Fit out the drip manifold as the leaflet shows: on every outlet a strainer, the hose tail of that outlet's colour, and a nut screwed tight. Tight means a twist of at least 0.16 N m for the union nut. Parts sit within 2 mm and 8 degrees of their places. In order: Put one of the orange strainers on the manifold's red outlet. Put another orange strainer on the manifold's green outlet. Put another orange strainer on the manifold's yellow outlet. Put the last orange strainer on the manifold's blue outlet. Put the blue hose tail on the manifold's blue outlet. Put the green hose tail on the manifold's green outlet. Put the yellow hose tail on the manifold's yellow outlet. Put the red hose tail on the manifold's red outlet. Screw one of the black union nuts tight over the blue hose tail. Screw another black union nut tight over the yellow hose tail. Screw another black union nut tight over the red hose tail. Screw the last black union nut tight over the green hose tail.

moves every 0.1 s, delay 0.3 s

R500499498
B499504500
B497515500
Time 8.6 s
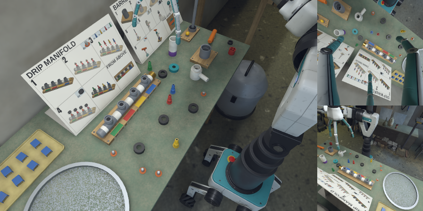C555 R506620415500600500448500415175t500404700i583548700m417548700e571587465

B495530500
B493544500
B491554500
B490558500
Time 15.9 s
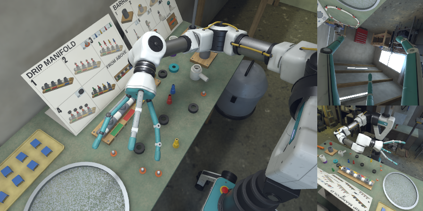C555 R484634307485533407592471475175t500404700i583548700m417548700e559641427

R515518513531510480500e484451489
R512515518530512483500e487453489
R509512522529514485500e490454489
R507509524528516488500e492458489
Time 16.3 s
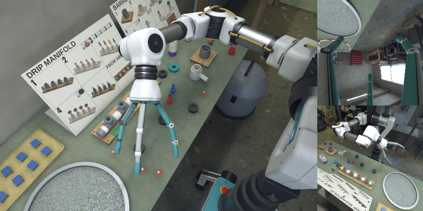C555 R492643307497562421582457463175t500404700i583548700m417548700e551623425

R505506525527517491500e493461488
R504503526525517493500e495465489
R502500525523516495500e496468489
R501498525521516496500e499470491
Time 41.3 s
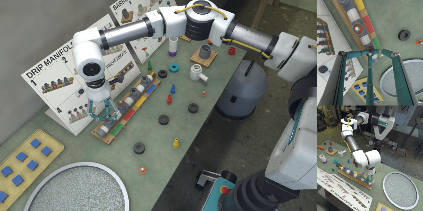C555 R454685364500600500505500400009t500489699i509505699m490505700e534607404

R509481487500498500500t500494500i505503500m494503500
R518481476500498500500t500496501
R529487462500497500500m497502500
R537494452t500499500
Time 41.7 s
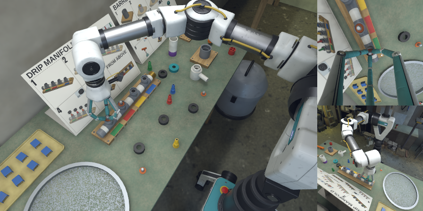C555 R454684364500600500509500400014t500486698i511506699m488506699e534607404

R542502445500497500500t500499500i501501500
R544508443
R543513443500497499500
R543516444
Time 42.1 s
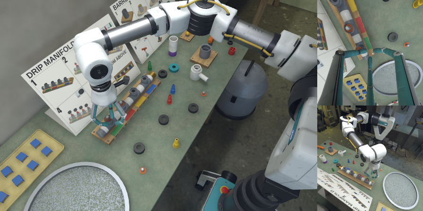C555 R460679356500600500511500401024t500482699i516509699m483509699e535603405

R540519447500497499500
R537522451
R530523461499498499500e492509487
R522524471
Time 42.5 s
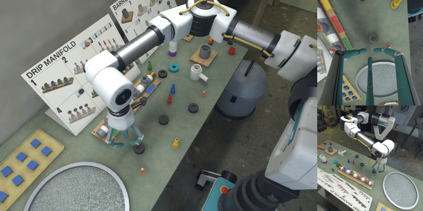C555 R474682338499600500514500401025t500481699i517509699m483509699e534604403

R513520483500499500500
R507516491500499500500
hold
R501504499
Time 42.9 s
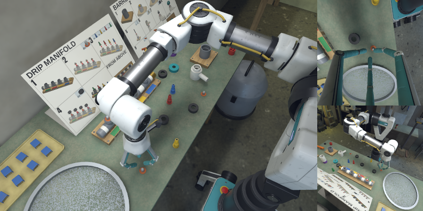C555 R487691322500600500517500401025t500481699i517509699m483509699e531606398

hold
hold
hold
R499505499
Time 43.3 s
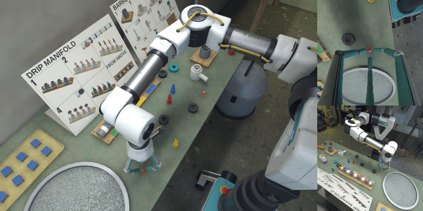C555 R488695320500600500518500402025t500481699i517509699m483509699e530608397

R498511498
R498516498
R498516498
R499513499
R500509499
